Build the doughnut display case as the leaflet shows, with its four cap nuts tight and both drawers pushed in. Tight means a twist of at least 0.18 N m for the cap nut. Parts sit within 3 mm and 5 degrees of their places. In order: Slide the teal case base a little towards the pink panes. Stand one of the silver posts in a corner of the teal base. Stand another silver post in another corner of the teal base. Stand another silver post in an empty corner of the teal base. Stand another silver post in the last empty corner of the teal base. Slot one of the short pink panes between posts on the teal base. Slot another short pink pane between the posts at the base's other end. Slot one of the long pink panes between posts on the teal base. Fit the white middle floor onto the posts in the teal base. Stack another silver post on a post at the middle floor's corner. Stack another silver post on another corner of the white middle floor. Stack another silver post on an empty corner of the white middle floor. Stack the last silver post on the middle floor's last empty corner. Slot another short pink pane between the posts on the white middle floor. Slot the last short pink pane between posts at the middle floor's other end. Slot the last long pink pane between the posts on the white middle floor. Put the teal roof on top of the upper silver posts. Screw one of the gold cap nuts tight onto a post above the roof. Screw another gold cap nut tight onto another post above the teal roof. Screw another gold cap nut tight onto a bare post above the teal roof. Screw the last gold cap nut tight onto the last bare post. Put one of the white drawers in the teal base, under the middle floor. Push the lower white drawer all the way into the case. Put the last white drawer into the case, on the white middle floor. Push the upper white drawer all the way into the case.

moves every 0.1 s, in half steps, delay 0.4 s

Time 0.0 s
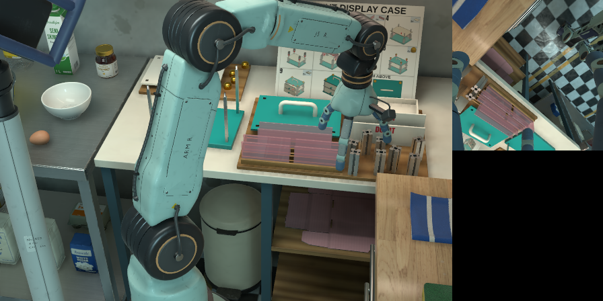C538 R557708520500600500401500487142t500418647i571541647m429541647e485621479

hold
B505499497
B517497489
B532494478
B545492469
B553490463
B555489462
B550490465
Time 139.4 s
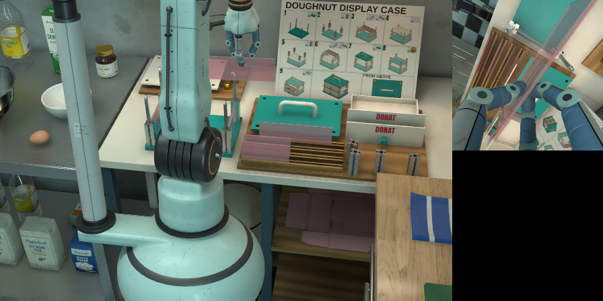C538 R498708612501600499519500598000t500490646i504504646m494504645e475616534

R440510530
R452522529
R468538530
R482554529
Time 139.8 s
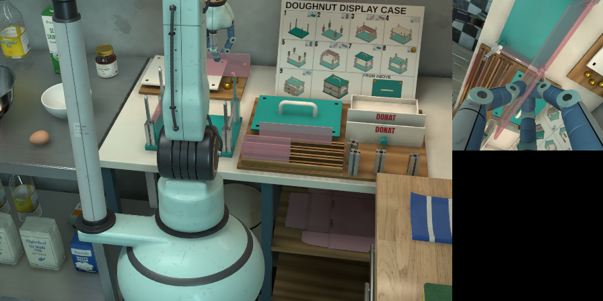C538 R482708619501600499518501598000t500490646i504504646m494504645e474617538

R494566526
R500572524
R501568520
R501558514
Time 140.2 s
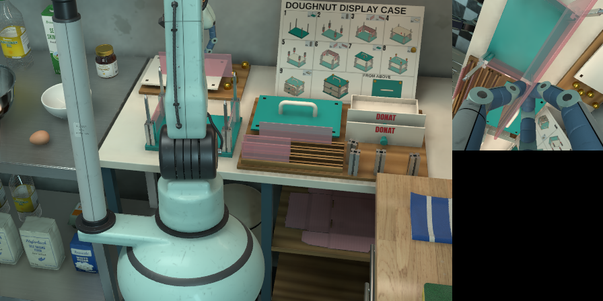C538 R472714626500600499518501598000t500490646i504504646m494504645e473620547

R503542508
R502530504
R500516502
hold
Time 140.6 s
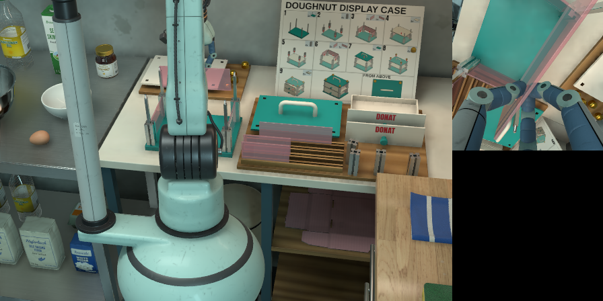C538 R472729630500600499518501598000t500490646i504504646m494504645e473624556

hold
hold
R500500506500500502500
R503502514
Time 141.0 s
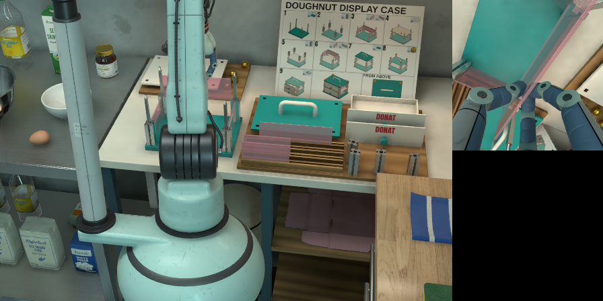C538 R472735631500600499518501598000t500490646i504504646m494504645e473625559

R503504522498498502500
R504506526498498504500
R503506522
R501504514500500502500
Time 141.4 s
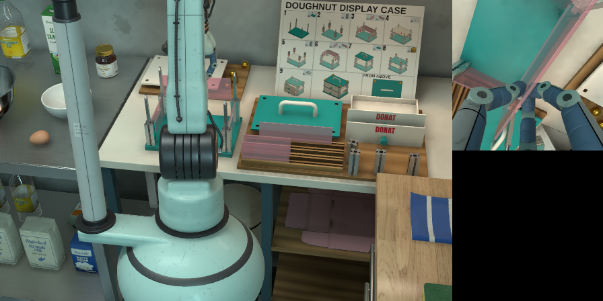C538 R472735633499600500518501598000t500490646i504504646m494504645e474626560

hold
R500500502
hold
hold
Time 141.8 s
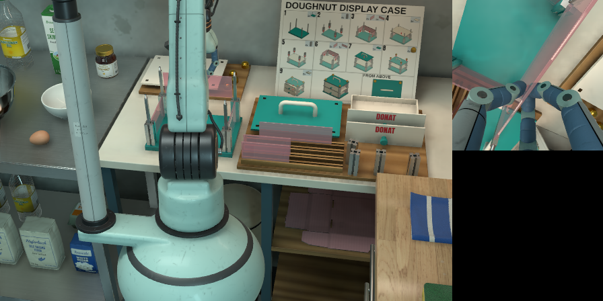C538 R473736637497600498517502599000t500490646i504504646m494504645e474628564

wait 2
R500500498500498502500
R500502498
R500504498
R500506500
R500506500
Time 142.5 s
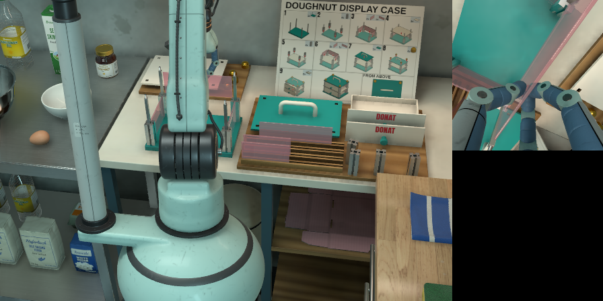C538 R473736637496600499516502599000t500490646i504504646m494504645e474628564

R500506500
R500506500
R500506500
R500506500
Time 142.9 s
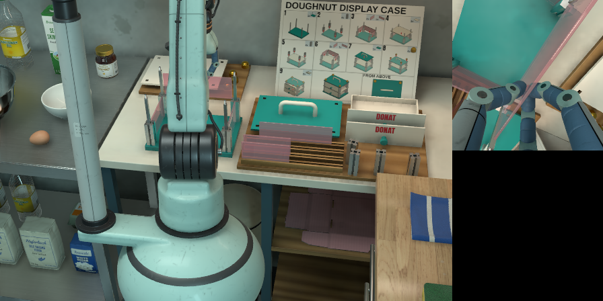C538 R473737637496600499516502599000t500490646i504504646m494504645e474628564

R500506500
R500508500
R498508500
R498506500
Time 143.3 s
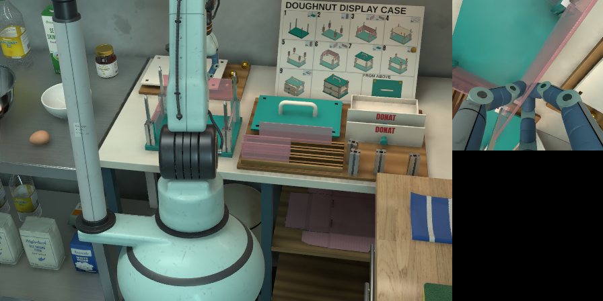C538 R473739637496600499516502599000t500490646i504504646m494504645e474629565

R498498500
hold
hold
hold
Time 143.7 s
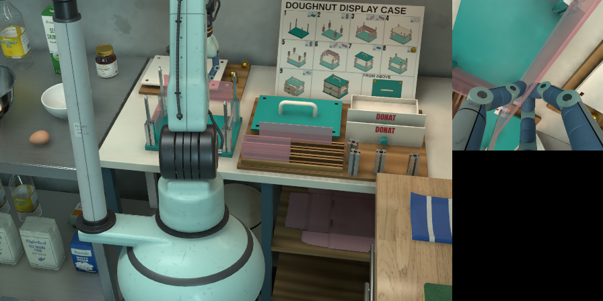C538 R473740637496600499516502599000t500490646i504504645m494504645e474629566

hold
hold
hold
R498500500500500498500
R498498500500500496500
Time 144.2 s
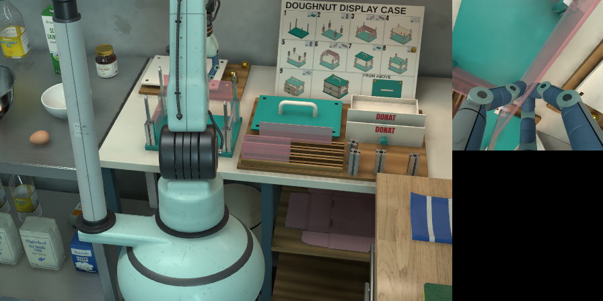C538 R473740637496600499516502599000t500490646i504504645m494504645e474629565

R500498500500500496500
R500498500500500496500
R500500500
R500502500
R500504500
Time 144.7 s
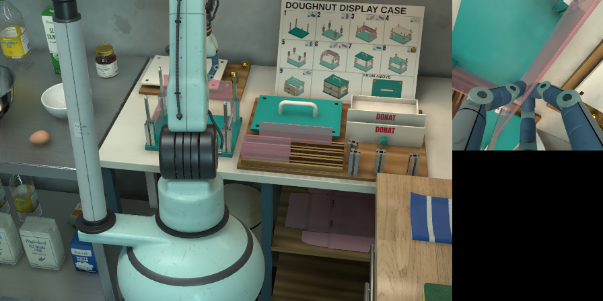C538 R473739637498600499516502599000t500490646i504504645m494504645e474629565

R500504500
R500506500
hold
R502502500
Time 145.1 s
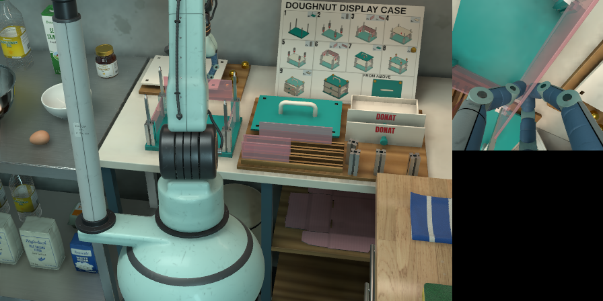C538 R473740637499600498516502599000t500490646i504504645m494504645e474629566

hold
R500500500
hold
R500500500
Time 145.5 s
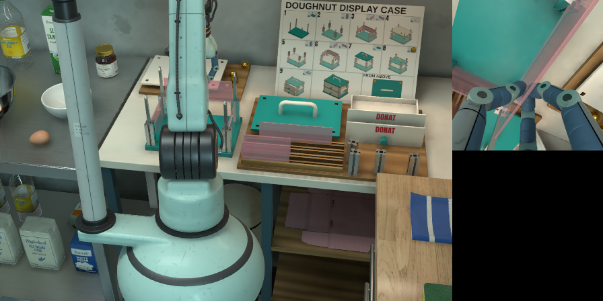C538 R473741637499600498516502599000t500490646i504504645m494504645e474629566

R500504500
R500510500
R500512500
R500510500
R500510500
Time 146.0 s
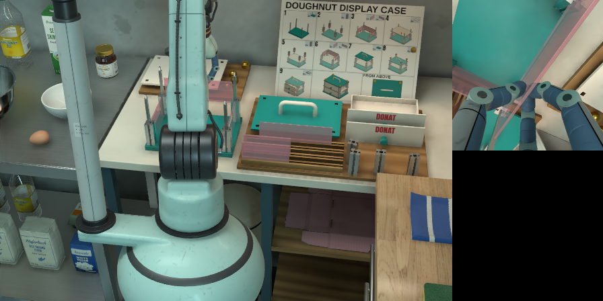C538 R473741637499600498516502599000t500490646i504504645m494504645e474629566

R500512500
R500512500
R500512500
R500510500
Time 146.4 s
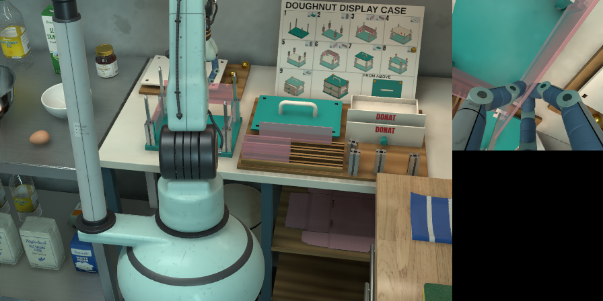C538 R473743637499600498516502599000t500490646i504504645m494504645e474630567

R500510500
R500510500
R500512500
R500512498
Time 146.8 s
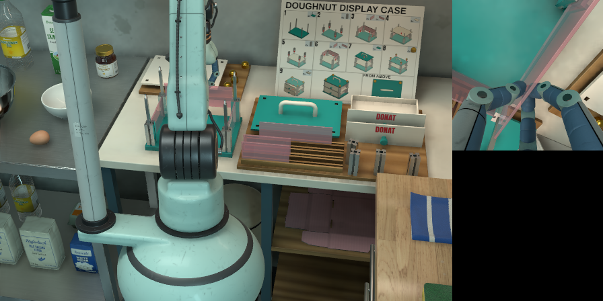C538 R473746637499600498516502599000t500490646i504504645m494504645e474631569

R500512498
R500510500
R500510500
R500512500
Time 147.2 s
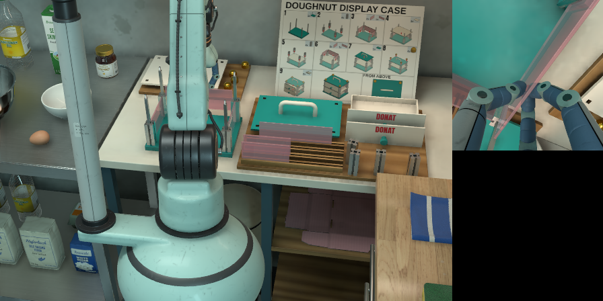C538 R473748637499600498516502599000t500490646i504504645m494504645e474632570

R500512500
R500510500
R500510500
R500512500
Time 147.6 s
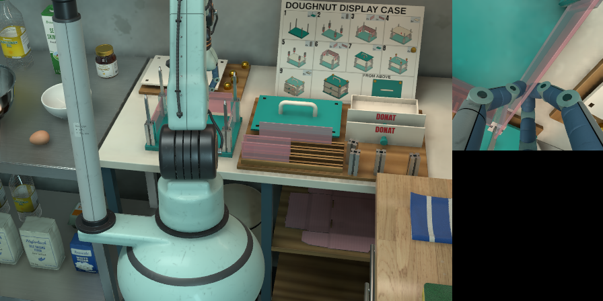C538 R473751637499600498516502599000t500490646i504504645m494504645e474633571

R502512500
R502508500
R500506500
R500506500
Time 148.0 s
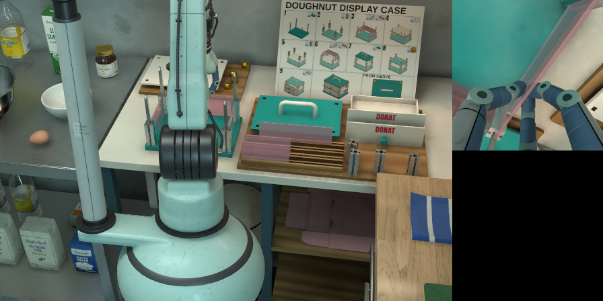C538 R473753637499600498516502599000t500490646i504504645m494504645e474634572

R500504500
R500504500
R500506500
R500508500
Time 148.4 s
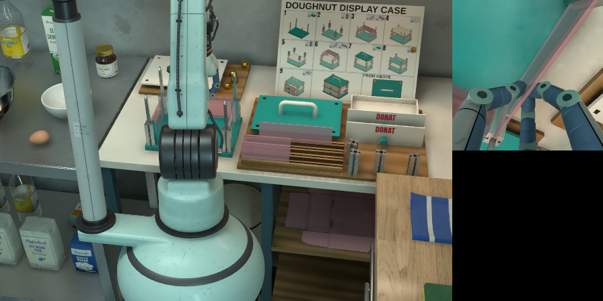C538 R473755637499600498516502599000t500490646i504504645m494504645e474635573

R500500500
hold
hold
hold
hold
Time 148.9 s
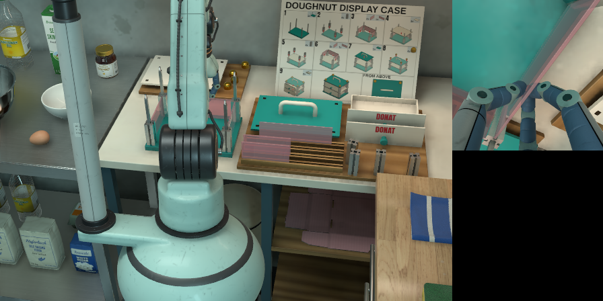C538 R473756637499600499516502599000t500490646i504504645m494504645e474635574

hold
Rt500513493i484490489m515491490
Rt500499500i499500500m501500500
Rt500498500i502501500m498501500
Rt500496500i503502500m497502500
Rt500491500i510505500m492504500
Rt500490500i510505500m492504500
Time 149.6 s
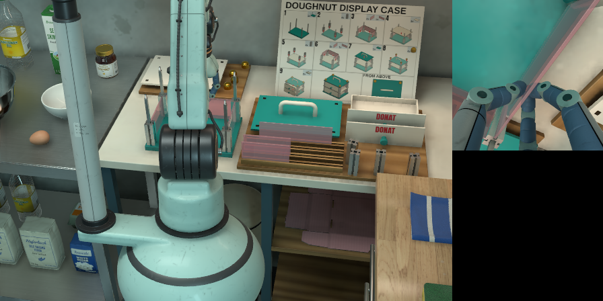C538 R473756637499600498516502599000t500490646i505504646m494504645e474635573

Rt500495500i509504500m493503501
Rm495502501
Ri503500501
hold
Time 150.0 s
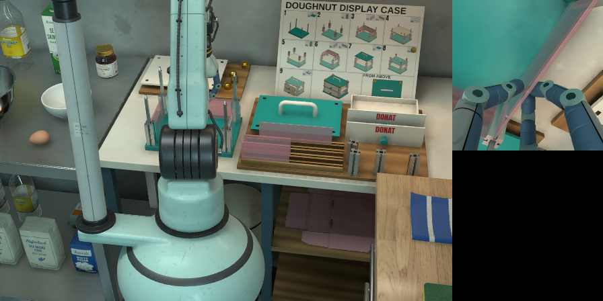C538 R473756637499600498516502599014t500482646i511508646m489507646e474635574

hold
R500484500
R500468500
R498448498
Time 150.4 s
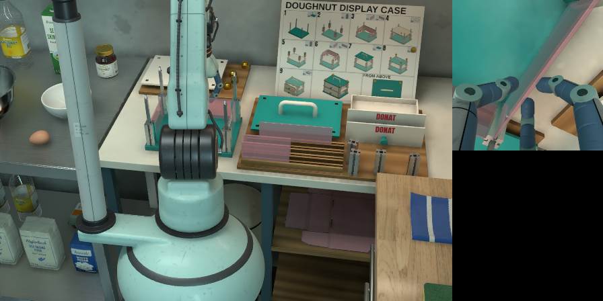C538 R473756637499600498516502599025t500479646i518510647m483510646e474635574

R496436496t500498500i501501500m498501500
R490434495502500500500
R482436493506498498500t500497500i503502500m497502500
R475434490508496497500
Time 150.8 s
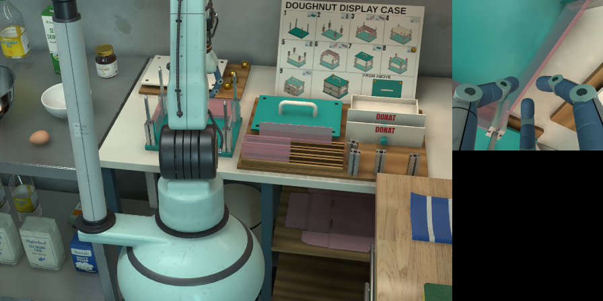C538 R473749637499600499516502599025t500479646i518510647m482510646e474632570

R473436488510496497500t500496500i504502500m496502500
R473436488510496497500
R469438488510496497500t500496500i504502500m496502500
R468444494510496497500t500497500
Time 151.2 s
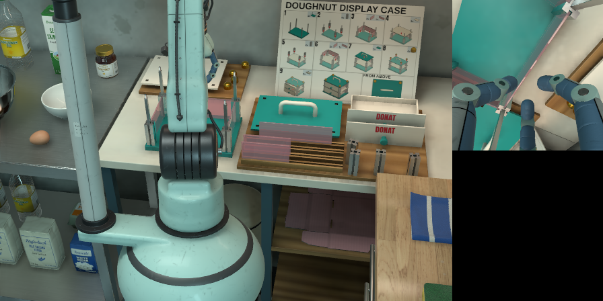C538 R469735635500600503514497599031t500476646i520512647m480512646e472626560

R464450498510496499500
R460464507514492501500
R455476513520488501500
R449488523524484502500
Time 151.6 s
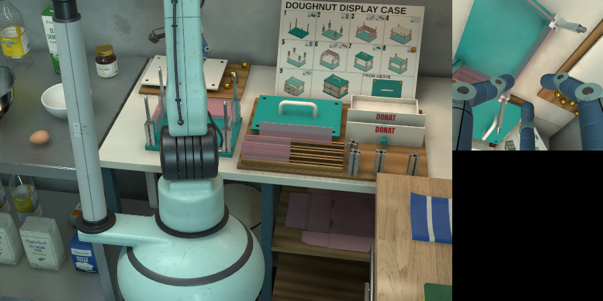C538 R463721633502599511511489599040t500472646i524514647m476514647e471621549

R448496529526484504500
R448500531526484504500
R446502532526484504500
R444504532528484502500
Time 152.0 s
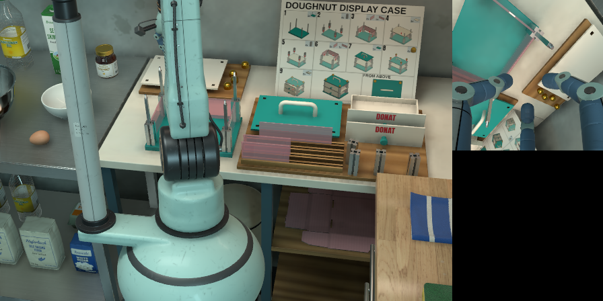C538 R453715637500597525503475597041t500471646i525514647m475514647e470619544

R444504534528484502500
R444504534526484504500
R444502536526484504500
R450502531526484502500
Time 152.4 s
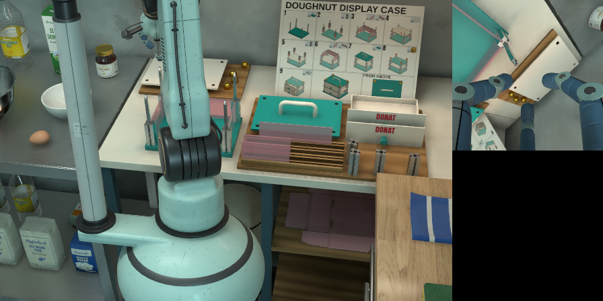C538 R441716644495590543493457590041t500471646i525514647m475514647e469619544

R458504525522486503500
R467502518516490503500
R477502514512494503500
R488502507506496502500
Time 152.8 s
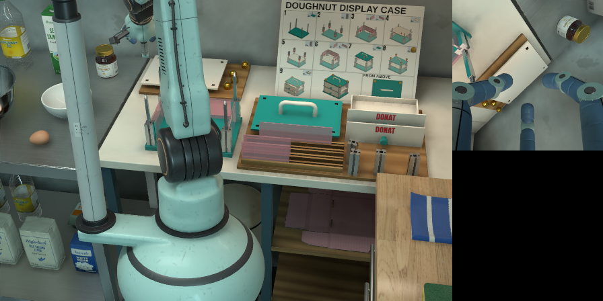C538 R430716652487580558484440579041t500471646i525514647m475514647e466620547

hold
hold
hold
R500500502
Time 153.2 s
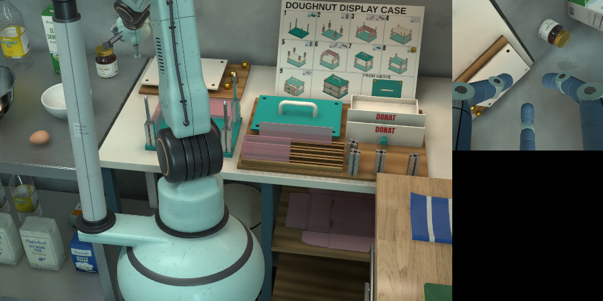C538 R424716655483575564481434572041t500471646i525514647m475514647e465621549

R496500502500500502500
R488502503500500506500
R478504503501498510500
R470504506501498514500
R464502508501500516500
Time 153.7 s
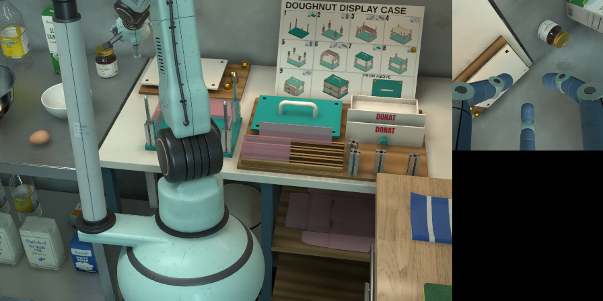C538 R424716655482575564481433572041t500471646i525514647m475514647e465621549

R461502513501500518500
R457500519503502522500
R460498525506504524500
R464494530510508523500
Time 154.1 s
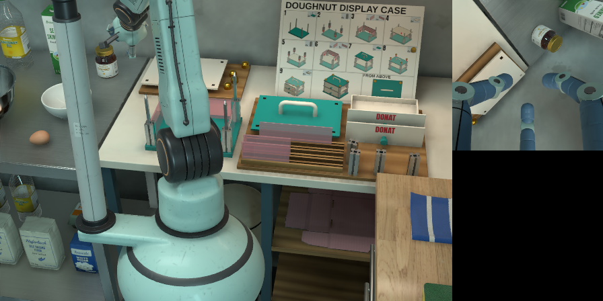C538 R419717656476573564486432572041t500471646i525514647m475514647e463622551

R470492536512512523500
R481494541515518521500
R493494545515522517500
R507498548515526513500
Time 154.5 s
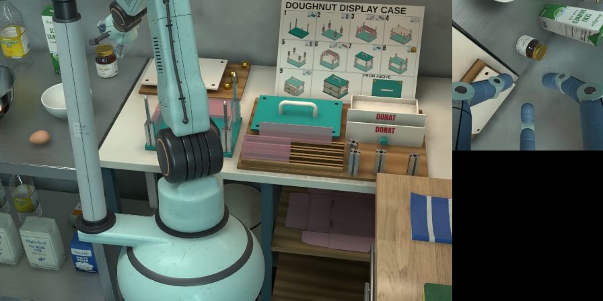C538 R410716661466566567499428570041t500471646i525514647m475514647e461624556

R521502549514532507500
R533508546514536501500
R545516539512538495500
R556524532507540489500
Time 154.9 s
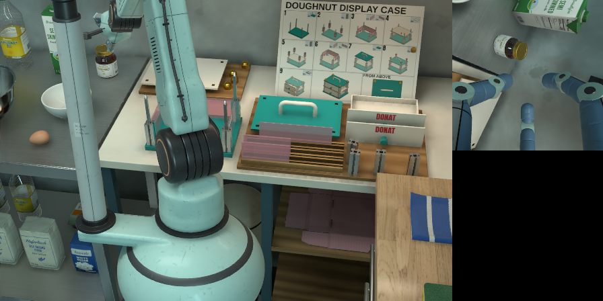C538 R407714671468554578518423561041t500471646i525514647m475514647e458628561

R562528522503540486500
R563534508499540482500
R562540496495540478500
R557542484489536479500
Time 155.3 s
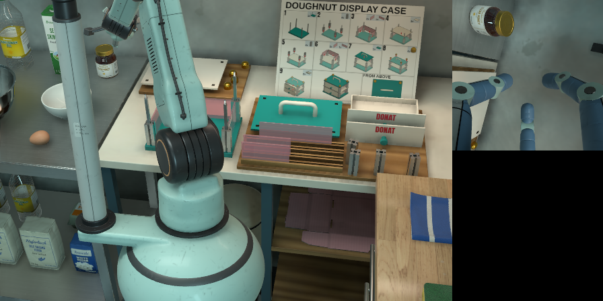C538 R415717680490547588532418547042t500471646i525514647m475514647e453632567

R551540477485532481500
R542536475485528483500
R532532474485522485500
R523526478487516489500
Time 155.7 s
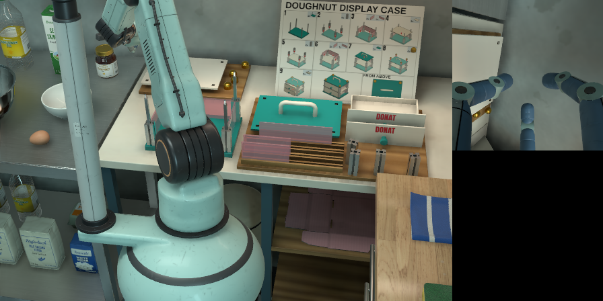C538 R430724681522548585533414540042t500471646i525514647m475514647e449637572

R515516483491512493500
R507510489494508496500
hold
hold
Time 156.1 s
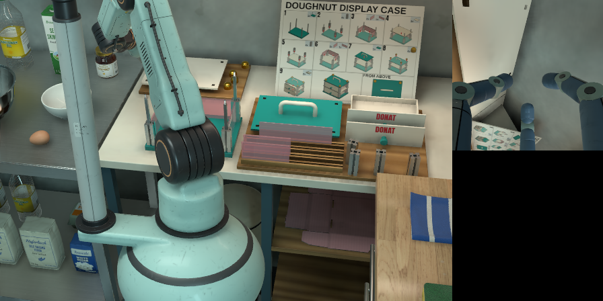C538 R439732676542553574530415544042t500471646i525514647m475514647e446640575

R500510502
R500526502
R500542500
R500552500
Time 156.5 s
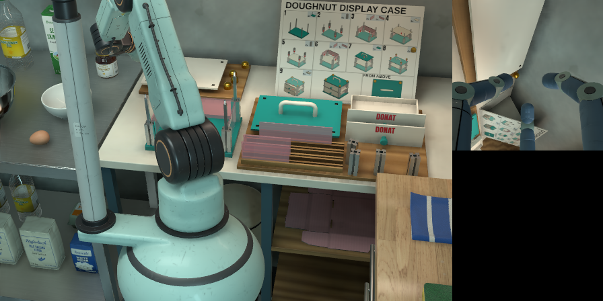C538 R440734674547555570530416546042t500471646i525514647m475514647e446641576

R500556500
R500556500
R500556500
R500554500
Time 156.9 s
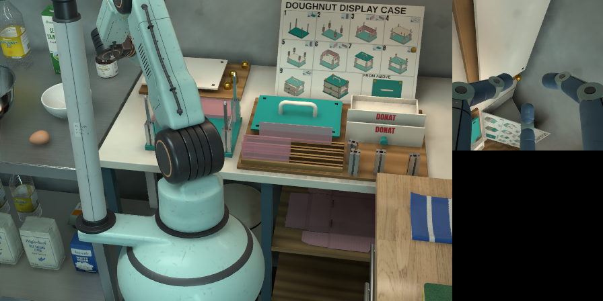C538 R441740674547555570530416545042t500471646i525514647m475514647e444645579

R500552500502498500500
R502544500
R502534498
R500522498
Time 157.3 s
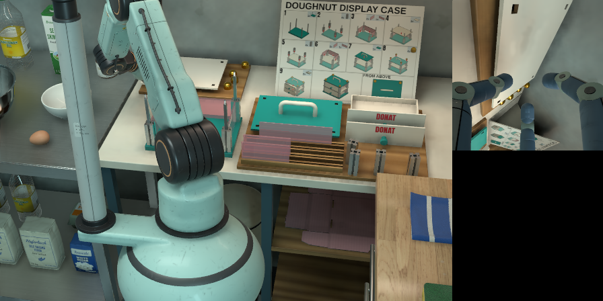C538 R441753674547555570530416545042t500471646i525514647m475514647e441652584

R500512500
hold
R500500500
hold
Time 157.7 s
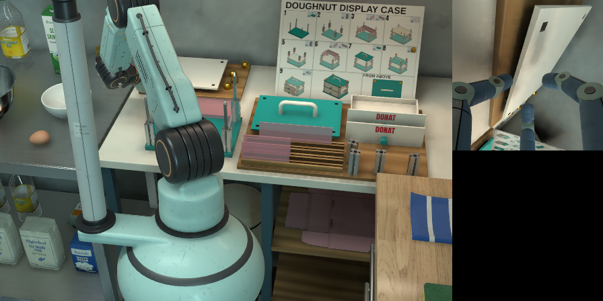C538 R441761674546554570530416545042t500471646i525514647m475514647e439657587

hold
R500502502
R502504504498500500500
R504506506
R504508506
R505506508500502502500
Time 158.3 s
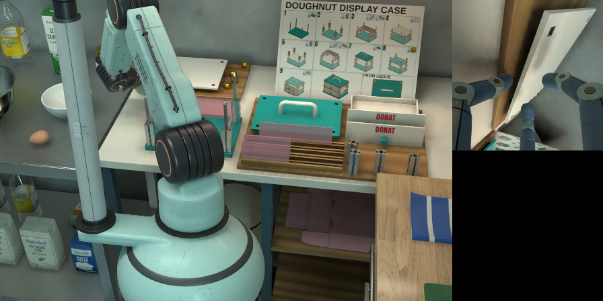C538 R441762674546554570530416545042t500471646i525514647m475514647e439658588

R507504510
R507504510
R507504510t500498501
R507502510
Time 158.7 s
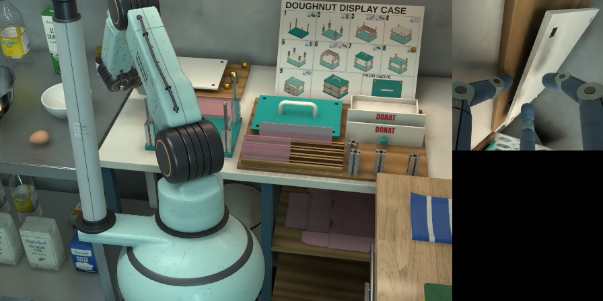C538 R441763675546555570530416546041t500472646i525514647m475514647e440659589

R507502512
R507500512t500496502
R507500512
R507502512t500495502
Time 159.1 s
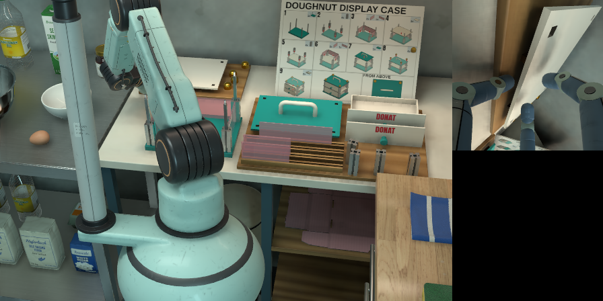C538 R443764677546555570531416545040t500473646i525514647m475514647e441659589

R507502510
R507502510t500495501
R507502510t500494501
R505502508
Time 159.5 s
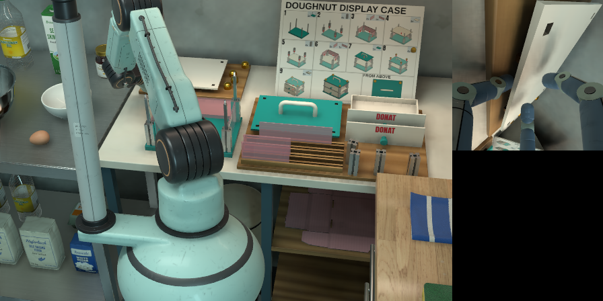C538 R444764679546555570531416545040t500473647i525514647m475514647e442660590

R504502506
hold
R500502500t500495501
hold
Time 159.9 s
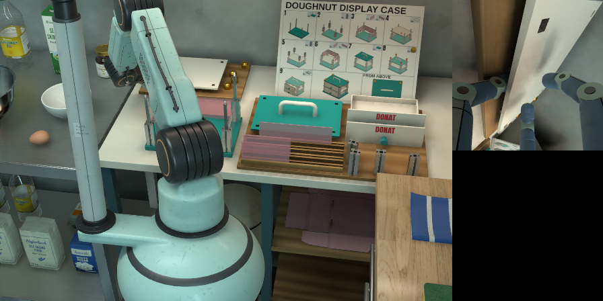C538 R445763681546555570531416545041t500472646i525514647m475514647e442660591

Rt500494502
hold
hold
hold
Rt500494501
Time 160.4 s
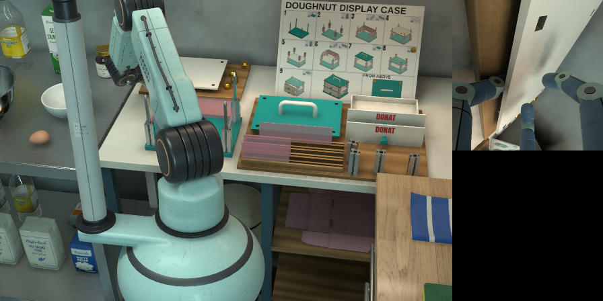C538 R445763681546555570531416545041t500471647i525514647m475514647e442660591

hold
R500502502
R502502506
R505502510
R507502512
R509502511
R509504509
R509504509
R509504509t500496502
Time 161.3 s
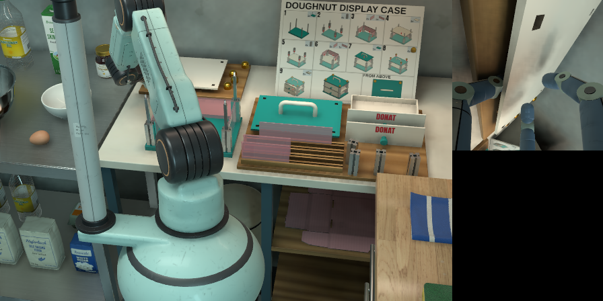C538 R446763682546555570531416545042t500470647i525514647m475514647e443661591

R507504512
R507504512t500497501
R507504512
R509504511
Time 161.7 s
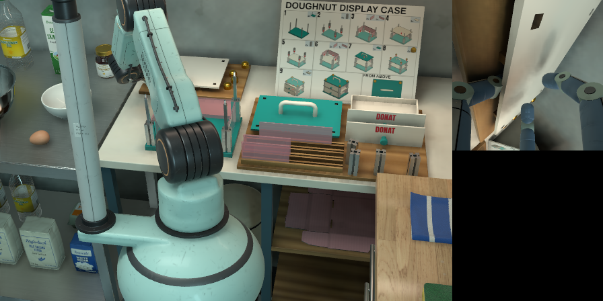C538 R447763684546555570531417545042t500470646i525514647m475514647e444661592

R509502511
R509502511
R509504511
R507504510
